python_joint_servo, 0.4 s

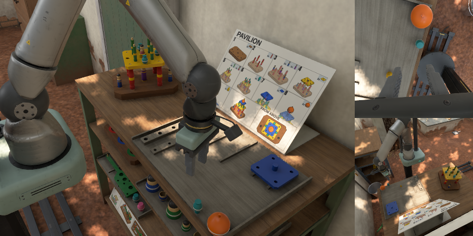R joints 8 28 -51 115 29 50 -4, 331 -336 1016, 0 0 -100, -94 -33 0, 42. Torso joints 572. Base. Camera -2 -743 1533, 46 67 -59, 83 -56 0
arm.servo_j([0.140, 0.492, -0.883, 2.011, 0.500, 0.872, -0.067])
arm.gripper.move(0.042)
torso.move(0.572)
base.move(0.000, 0.000, 0.000)

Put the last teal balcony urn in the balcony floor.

arm.servo_j([0.266, 0.624, -0.804, 2.005, 0.638, 0.791, -0.152])
arm.gripper.move(0.039)
